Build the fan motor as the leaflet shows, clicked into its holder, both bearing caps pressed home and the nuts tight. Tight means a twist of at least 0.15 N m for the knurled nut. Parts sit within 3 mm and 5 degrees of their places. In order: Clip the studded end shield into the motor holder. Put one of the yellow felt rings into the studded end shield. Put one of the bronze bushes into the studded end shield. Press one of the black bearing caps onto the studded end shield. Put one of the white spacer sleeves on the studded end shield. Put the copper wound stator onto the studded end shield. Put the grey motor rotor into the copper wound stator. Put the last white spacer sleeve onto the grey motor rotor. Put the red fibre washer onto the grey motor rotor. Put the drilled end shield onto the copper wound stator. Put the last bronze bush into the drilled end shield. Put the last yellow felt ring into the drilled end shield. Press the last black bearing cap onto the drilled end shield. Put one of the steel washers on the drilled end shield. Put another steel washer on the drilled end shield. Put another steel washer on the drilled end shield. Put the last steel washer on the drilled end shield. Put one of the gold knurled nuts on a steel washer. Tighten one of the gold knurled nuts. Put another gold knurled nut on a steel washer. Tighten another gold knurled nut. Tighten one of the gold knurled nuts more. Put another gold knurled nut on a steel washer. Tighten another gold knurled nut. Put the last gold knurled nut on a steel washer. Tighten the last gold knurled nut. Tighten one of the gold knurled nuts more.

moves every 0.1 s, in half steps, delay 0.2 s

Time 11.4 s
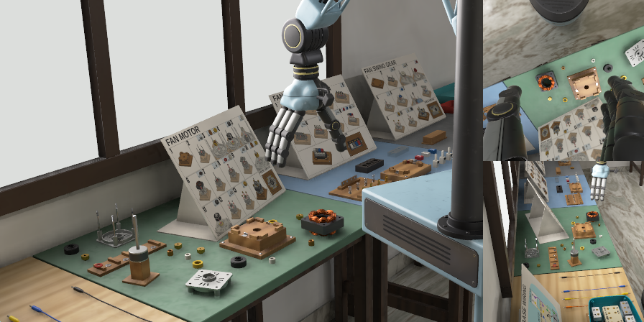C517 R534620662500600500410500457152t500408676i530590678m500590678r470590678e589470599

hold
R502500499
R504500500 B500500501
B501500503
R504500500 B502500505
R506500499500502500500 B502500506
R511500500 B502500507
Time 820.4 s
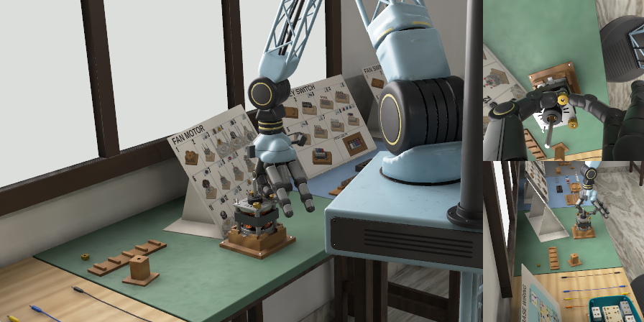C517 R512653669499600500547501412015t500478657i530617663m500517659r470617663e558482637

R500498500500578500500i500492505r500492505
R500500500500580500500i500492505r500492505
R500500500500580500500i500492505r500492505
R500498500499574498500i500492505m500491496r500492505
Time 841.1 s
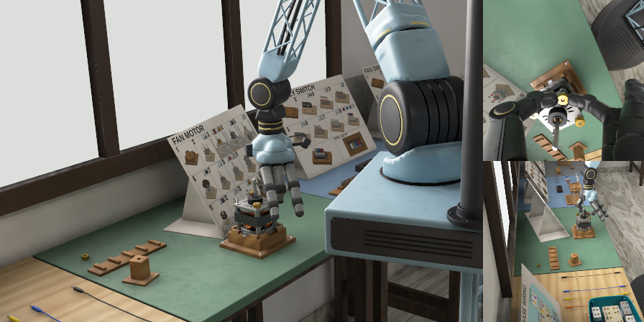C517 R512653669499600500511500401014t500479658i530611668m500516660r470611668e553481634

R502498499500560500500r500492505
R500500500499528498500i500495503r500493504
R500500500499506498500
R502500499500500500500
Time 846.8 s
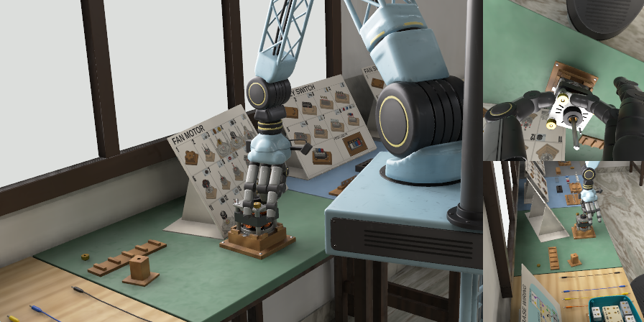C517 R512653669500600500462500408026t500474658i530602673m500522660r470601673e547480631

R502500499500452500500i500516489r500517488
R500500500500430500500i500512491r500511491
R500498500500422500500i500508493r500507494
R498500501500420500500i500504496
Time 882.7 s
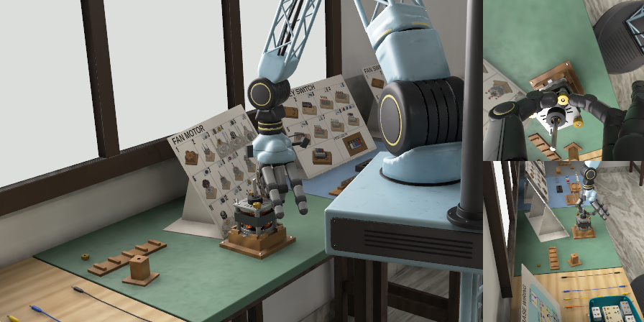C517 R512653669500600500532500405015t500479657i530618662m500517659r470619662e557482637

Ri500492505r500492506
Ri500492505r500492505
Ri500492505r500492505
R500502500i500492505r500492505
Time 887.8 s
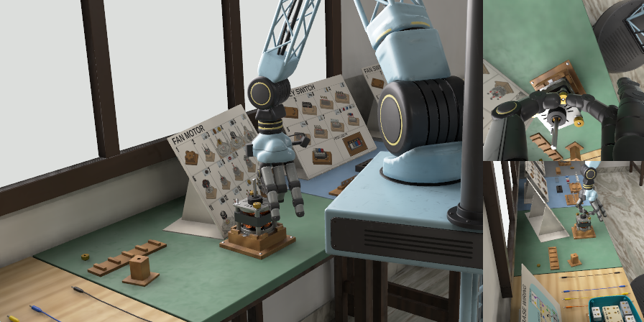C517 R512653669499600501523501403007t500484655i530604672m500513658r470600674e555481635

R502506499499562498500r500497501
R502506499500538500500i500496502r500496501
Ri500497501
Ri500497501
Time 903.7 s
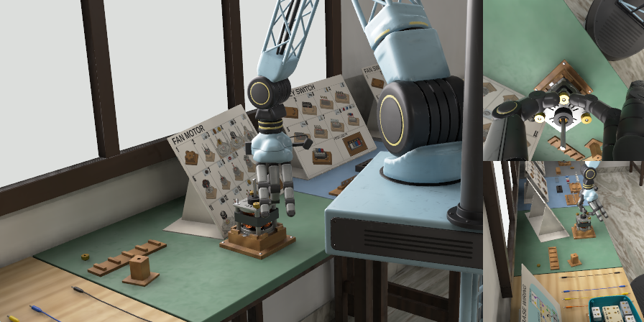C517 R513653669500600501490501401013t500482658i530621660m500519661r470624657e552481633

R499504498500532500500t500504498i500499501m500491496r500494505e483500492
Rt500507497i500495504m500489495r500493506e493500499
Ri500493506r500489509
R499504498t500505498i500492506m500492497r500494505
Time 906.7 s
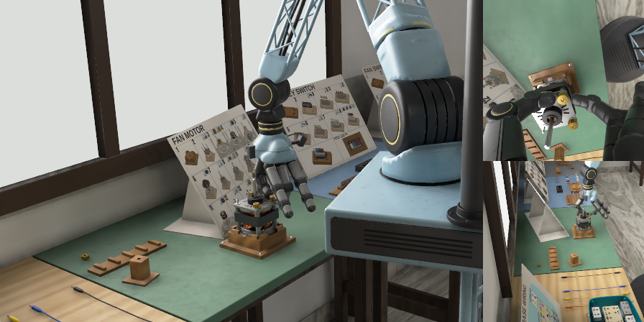C517 R512653669500600500548501412024t500475658i530624657m500522660r470622660e559483638

Rt500504500m500495500
Rm500494500
Rt500503500
R500502500500518500500t500504499m500494499
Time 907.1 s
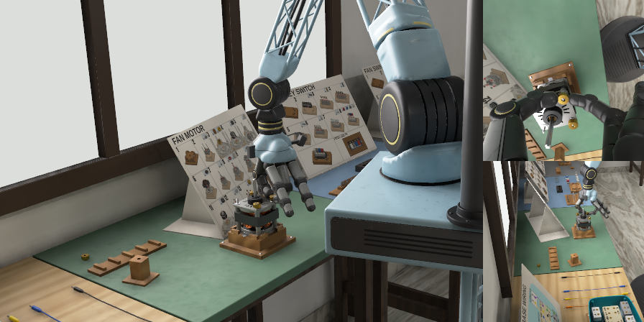C517 R512653669500600500548501412015t500479658i530624657m500518661r470625657e559482638

R500502500500548500500t500505499m500499499
R500502500500572500500e465494481
R500504500500580500500e460494479
R502504499500578500500t500504500m500499499e462496480
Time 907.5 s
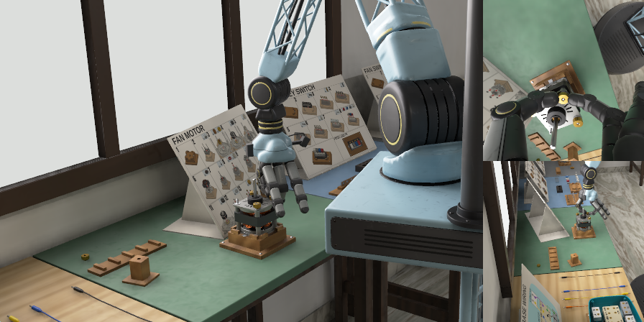C517 R512653669500600501518501402013t500481658i530624657m500518661r470625657e555481635

R501504497500578500500e463498482
R499504498500562500500m500499500e472498486
R499504498499530498500t500500499m500499499e484500494
R499504498t500502498i500498502m500495498r500498502e493502499
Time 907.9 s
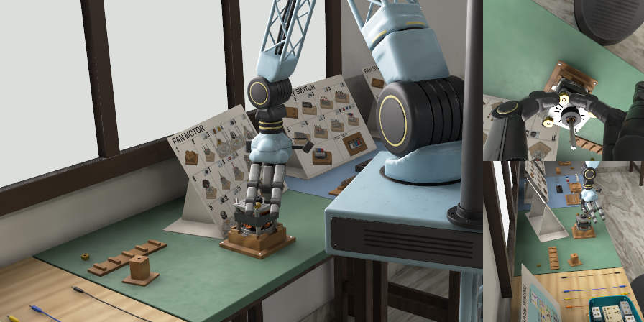C517 R513653669500600501462501408014t500482658i530624657m500519661r470625657e549480631

Rt500504497i500493506m500491496r500493506e496500500
Rt500506497i500493506m500489495
Ri500492506m500491496r500492506
Ri500492506r500492506
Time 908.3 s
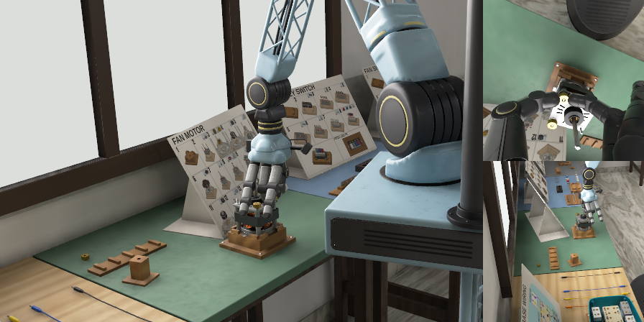C517 R513653669500600500461500408010t500483656i530619662m500516658r470619662e548480631

R497504499i500492506r500492506
Ri500492505r500492505
Ri500492505r500492505
Ri500492505r500492505
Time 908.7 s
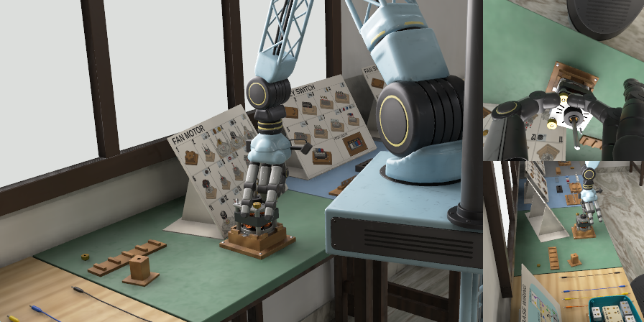C517 R512653669500600500462501408009t500483656i530610669m500515658r470610669e548480631

Ri500492505m500494498r500492505
hold
hold
Rt500504500i500501499m500494498r500501499
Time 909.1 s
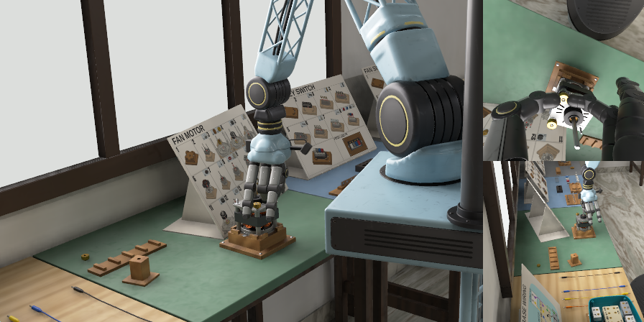C517 R512653669500600500462501408010t500483655i530600674m500516658r470600674e548480631

Rt500499501i500511493m500499500r500511493
Rt500494502i500520487m500505502r500519487
Rt500493502i500520486m500507502r500520486
Ri500513490r500515489
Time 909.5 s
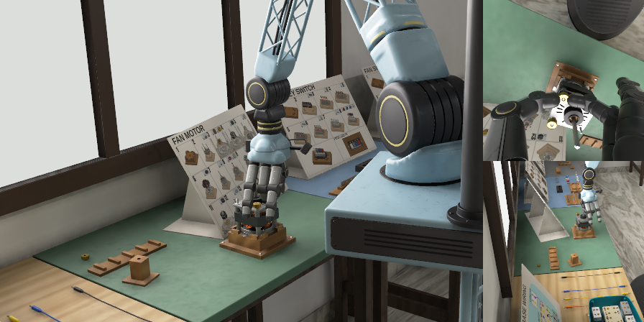C517 R512653669500600501462501408014t500480656i530610668m500518658r470610668e548480631

Rt500497501i500506495
Ri500505496r500503497
hold
R500500500501484502500r500502498
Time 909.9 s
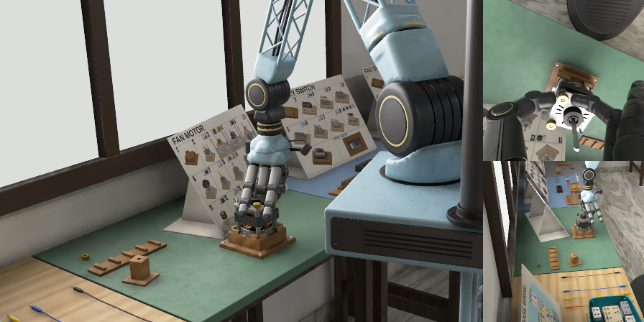C517 R512654669500600500462500408024t500476658i530623659m500523660r470623658e547481631

R500500500500454500500i500502498r500504496
R502500499500430500500
R500500500500422500500
R500500500500422500500i500503497
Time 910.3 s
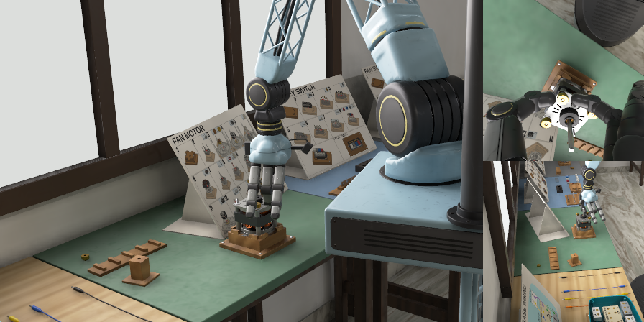C517 R512654669500600500491500400025t500475658i530623659m500523660r470622659e551481634

R500500500500422500500
R500500500498438501500e527506516
R500500500498468501500e512504508
Re503500501
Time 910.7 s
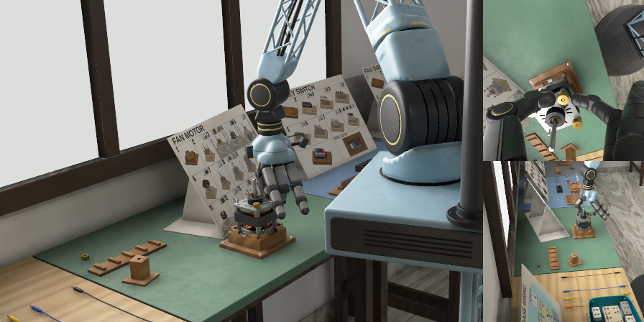C517 R512653669500600500545500411025t500475658i530623659m500523660r470622659e558483638

hold
hold
hold
hold
hold
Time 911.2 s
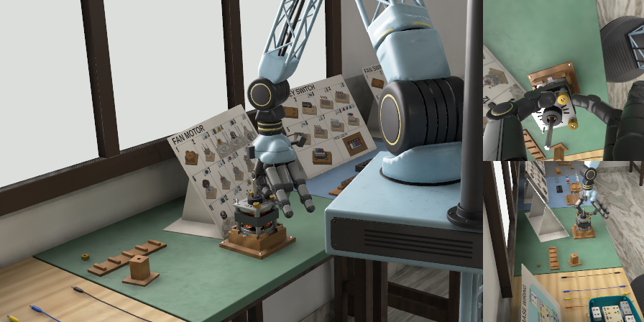C517 R512653669500600500548500412025t500475658i530623659m500523660r470622659e558483638

hold
hold
R503498501
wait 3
Rt500503500i500502498m500497500r500503497
Rt500505500m500495500
hold
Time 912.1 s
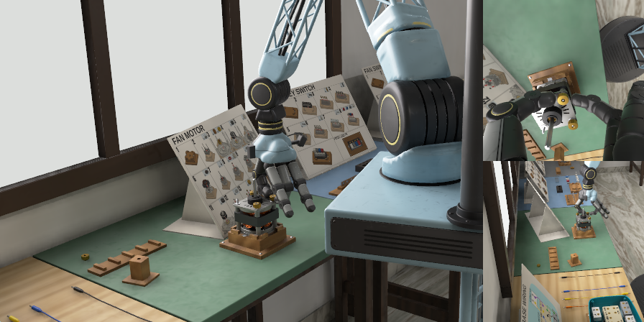C517 R513653669500600500548500412024t500475658i530622659m500522660r470622660e559483638

Rt500504500m500495500r500503497
Rt500503500m500495500
Rt500504500m500495500
R499502498500514500500m500499500
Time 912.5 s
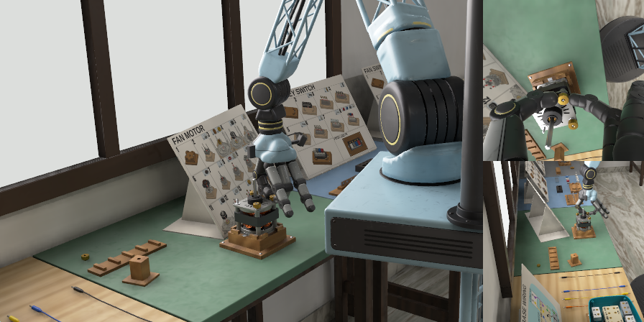C517 R513653669500600500548500412015t500479658i530622660m500518660r470621661e559483638

R499502498500546500500t500505500
R499502498500570500500t500505499
R499502498500578500500t500505499m500499500
R501502497500580500500t500505499
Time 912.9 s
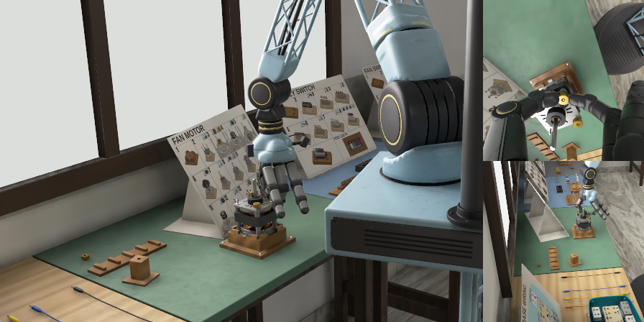C517 R512653669499600500520500402014t500481659i530621660m500518661r470620661e555482636

R501502497500580500500t500501498m500497498
R501504497502564499500t500503497i500500499m500493496r500501499
R501504497501532497500t500505497i500496503m500489495r500497502
Rt500506497i500493505r500494505
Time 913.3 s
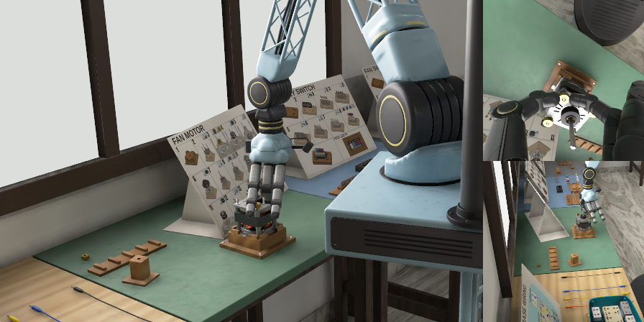C517 R512653669499600501465500406013t500482657i530621661m500518659r470620661e549480632

R498502501500500500500i500494504r500494505
R497504499i500497502r500496503
Rt500504499i500499500r500496503
hold
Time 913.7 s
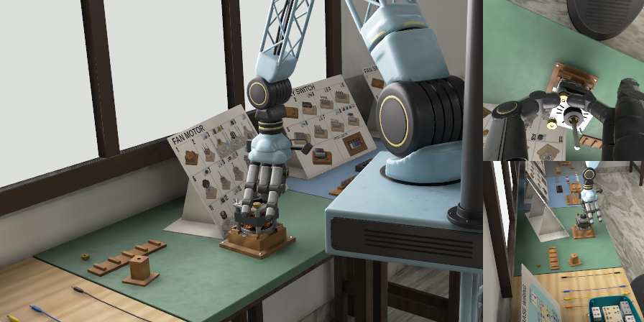C517 R513653669500600500462500408009t500483656i530607671m500516658r470612668e548480631

hold
Rt500503500i500507495m500495499r500501499
Rt500497501i500509494m500501500r500506496
Rt500493502i500516488m500506502r500514489
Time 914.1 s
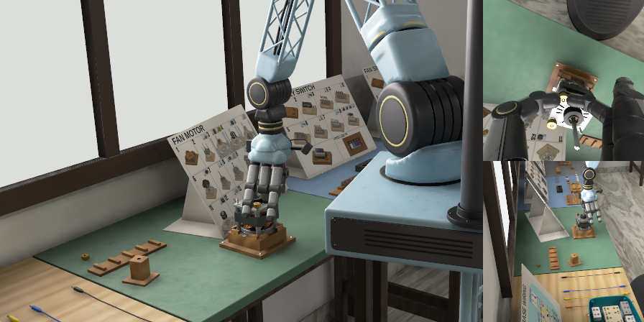C517 R512653669500600500462500408009t500483656i530603673m500515658r470609670e548480631

Rt500493502m500507502
Ri500511492
Rr500505495
Rr500503497
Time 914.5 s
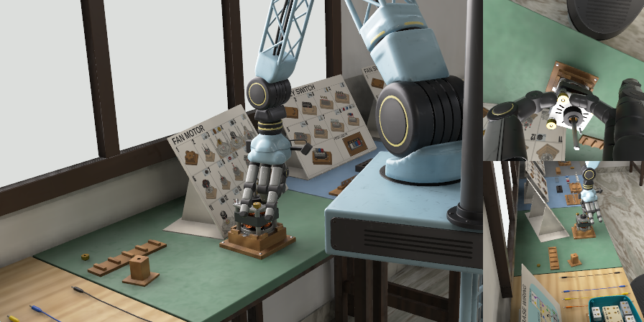C517 R512653669500600500462500408022t500476658i530613666m500522660r470622660e548480631

Ri500505496r500503497
R500498500500476500500i500505495r500503497
R500498500500444500500i500505495
R501500502500426500500i500505496r500505496
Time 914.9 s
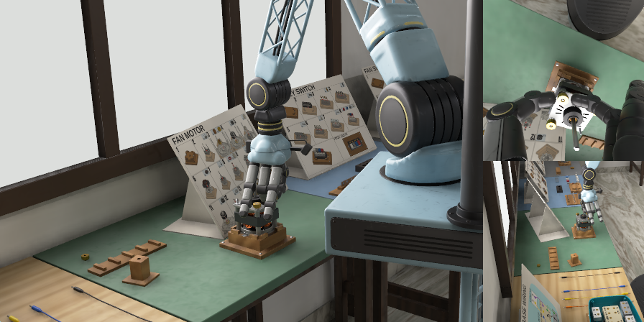C517 R512653669500600500468500405025t500475658i530620661m500523660r470621660e549480632

R500500500500422500500i500505496
R500500500500422500500r500504497
R502500499500424500500i500503497
R500500500498446501500
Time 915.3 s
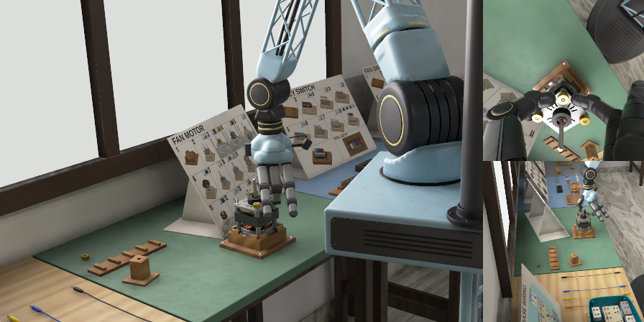C517 R512653669500600501525500403025t500475658i530623659m500523660r470625656e556482636

R500500500498478501500
hold
hold
hold
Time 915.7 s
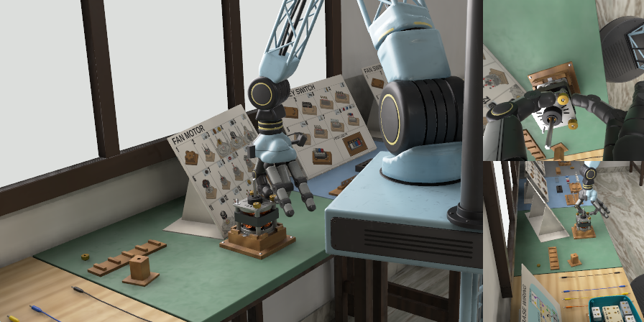C517 R513653669500600500548500412025t500475658i530624657m500523660r470624658e560483638

hold
hold
R500500500500504500500t500503500m500498500
R500500500500506500500t500505500m500495500
Rt500505500
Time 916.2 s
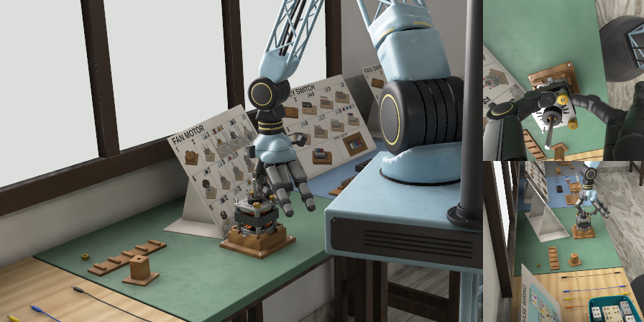C517 R513653669500600500547500412024t500475658i530624657m500522660r470624658e560483638

R500500500500502500500t500504500m500495500
Rt500503500m500495500
Rt500504500m500495500
R499504498m500495500
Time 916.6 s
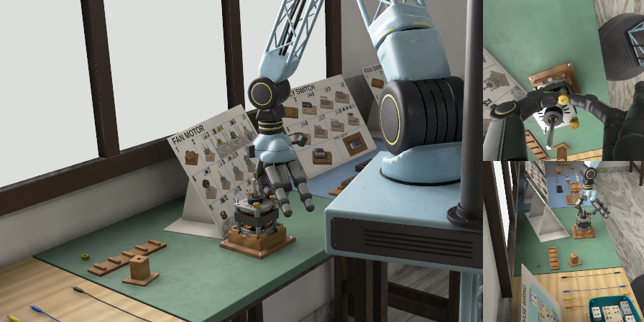C517 R513653669500600500545500411015t500479658i530624657m500517660r470624658e560483638

R499504498500508500500t500505499m500494499
R499504498500546500500
R500504500502580499500t500500499m500498499
R500502500502562499500t500504497i500497502m500492496r500499501
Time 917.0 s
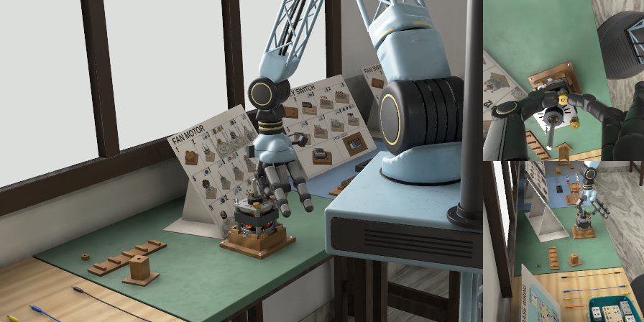C517 R512653669500600500532500405012t500481659i530624657m500516661r470624658e558482637

R500502500500524500500t500508495i500493506m500486492r500495504
Rt500511494i500492506m500482490r500491507
Ri500492506r500492506
R500506500t500508497i500492506m500485493r500492506
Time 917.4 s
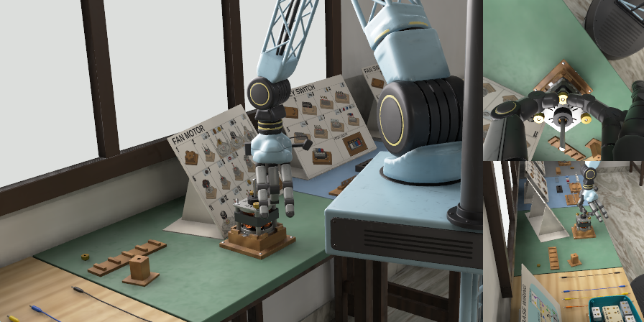C517 R512653669500600500504500400007t500483656i530618662m500513658r470619662e554481635

Rt500499501i500507495m500497500r500507494
Rr500509493
R500502500t500497502i500508493m500501501r500509493
Rt500495502i500504496m500506501r500504496
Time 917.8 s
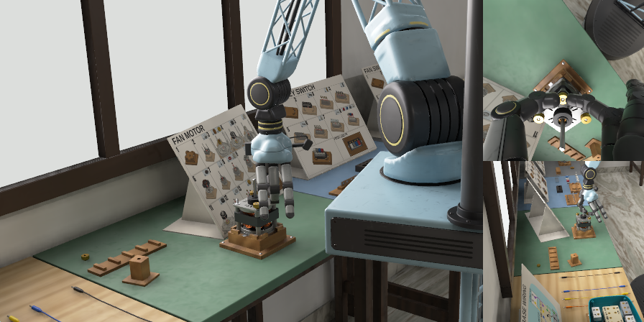C517 R512653669500600500504500400011t500481656i530620661m500515659r470620661e554481635

R500500500t500495502m500507501r500502498
hold
Rt500498500m500503500
R502498499500490500500t500499500r500505496
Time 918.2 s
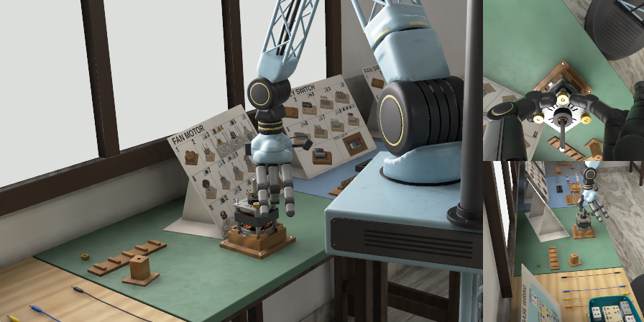C517 R512653669500600500504500400023t500476658i530624657m500522660r470621660e554481635

R500500500500468500500e508500503
R500500500500450500500r500502498
R500500500500444500500
R501500502500456500500
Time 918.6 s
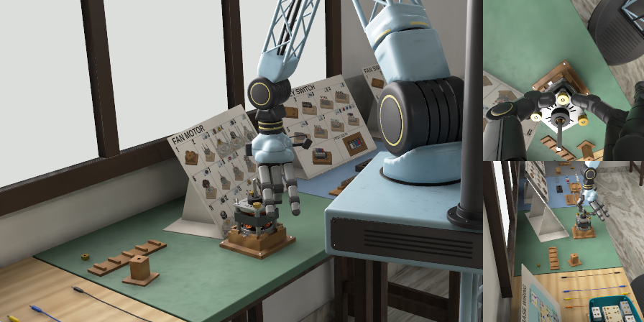C517 R512653669500600500525500403025t500475658i530624657m500523660r470625657e556482636

R501500502500478500500
hold
hold
hold
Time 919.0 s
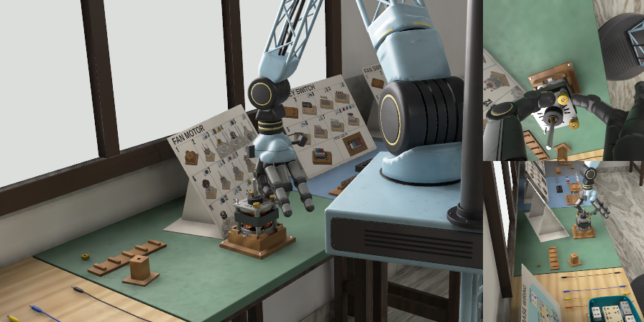C517 R512653669500600500545500411025t500475658i530624657m500523660r470625657e559483637

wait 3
Rt500504500m500497500
Rt500505500m500495500
R499502498t500505500m500495500
Rt500504500m500495500
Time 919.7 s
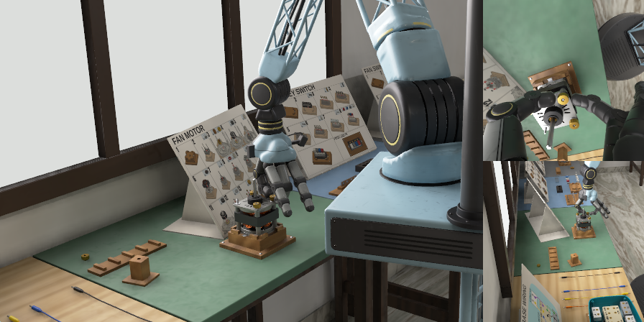C517 R513653669500600500544500410022t500476658i530624657m500521660r470625657e559482637

Rm500495500
Rt500503500m500494500
Rt500504499m500494499
Rt500505499m500494499
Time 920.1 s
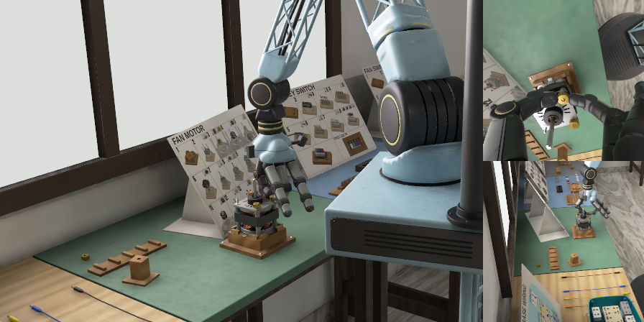C517 R512653669500600500544500410015t500479658i530624657m500517661r470625657e559482637

R500502500m500498499
hold
Rt500501499m500495498
R500504500t500505497i500496504m500489495r500495504
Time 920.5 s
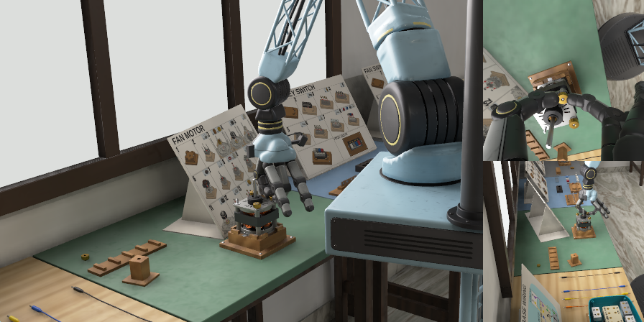C517 R512653669500600500544500410011t500481658i530624657m500516661r470625657e559482637

R500504500500520500500t500508495i500493506m500484492r500493506
R500504500500564500500t500510495i500492506m500483491r500492506
R500502500500576500500i500492506r500492506
R500504500500546500500i500492506r500492506
